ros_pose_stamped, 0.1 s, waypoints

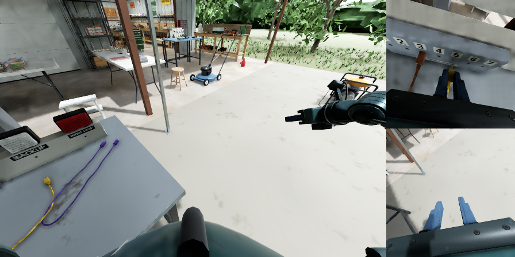R 527 -391 177, 74 10 -67, 14 -99 0, 34. L 240 731 56, 45 45 -77, 71 -70 0, 12. Base. Head 0 40. Camera 115 0 473, 77 0 -64, 0 -100 0
right_pose: {position: {x: 0.5270, y: -0.3910, z: 0.1769}, orientation: {x: -0.911, y: -0.065, z: -0.407, w: 0.027}}
right_gripper: {position: 0.0337}
left_pose: {position: {x: 0.2398, y: 0.7315, z: 0.0565}, orientation: {x: -0.868, y: -0.363, z: -0.313, w: 0.130}}
left_gripper: {position: 0.0117}
base: {forward: 0.0000, left: 0.0000, turn_left: 0.000}
head: {pan: -0.001, tilt: 0.697}

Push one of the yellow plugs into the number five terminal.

right_pose: {position: {x: 0.5268, y: -0.3906, z: 0.1775}, orientation: {x: -0.910, y: -0.065, z: -0.407, w: 0.028}}
left_pose: {position: {x: 0.2418, y: 0.7331, z: 0.0563}, orientation: {x: -0.867, y: -0.363, z: -0.315, w: 0.131}}
left_gripper: {position: 0.0000}
base: {forward: 0.0001, left: -0.0004, turn_left: -0.001}
head: {pan: 0.008, tilt: 0.696}
